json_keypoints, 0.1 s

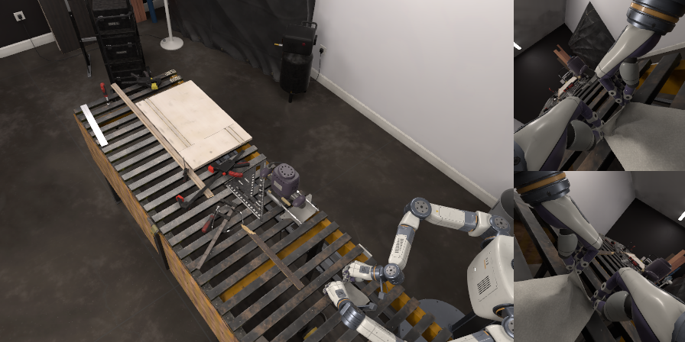R 664 61 873, 32 -5 -94, 93 -15 33, 0, tips 16 44 124, 22 51 126, 3 46 125, -13 47 122, -28 49 110. L 715 130 872, 14 -29 -95, -40 86 -33, 0, tips 11 -46 122, 22 -48 125, 3 -51 128, -12 -47 122, -27 -48 110. Base. Camera 977 853 2492, 10 -63 -77, -98 -20 4
{"right": {"points": [625.5, 66.4, 985.9, 655.1, 62.4, 869.2, 673.7, 59.5, 875.8], "thumb": [15.8, 44.2, 123.8], "index": [21.9, 51.3, 126.0], "middle": [3.4, 46.1, 124.8], "ring": [-12.7, 46.8, 121.9], "little": [-28.0, 49.3, 109.5]}, "left": {"points": [698.2, 165.7, 985.8, 711.1, 138.9, 869.1, 719.1, 121.7, 875.6], "thumb": [11.2, -46.4, 122.4], "index": [22.0, -48.2, 125.0], "middle": [2.5, -51.4, 127.6], "ring": [-12.4, -47.3, 121.9], "little": [-27.2, -48.4, 109.6]}, "base": [0.0, 0.0, 0.000]}

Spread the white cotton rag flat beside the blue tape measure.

{"right": {"points": [626.1, 66.0, 986.0, 655.7, 62.0, 869.3, 674.3, 59.1, 875.8], "thumb": [20.7, 84.2, 98.8], "index": [17.7, 25.0, 111.8], "middle": [5.0, 34.0, 117.4], "ring": [-12.6, 47.5, 121.9], "little": [-28.0, 49.2, 109.5]}, "left": {"points": [698.2, 166.1, 985.6, 711.1, 139.3, 868.9, 719.1, 122.2, 875.4], "thumb": [21.5, -83.4, 98.5], "index": [17.3, -23.9, 111.5], "middle": [5.0, -34.2, 117.8], "little": [-27.1, -48.4, 109.6]}, "base": [0.1, -0.1, 0.000]}
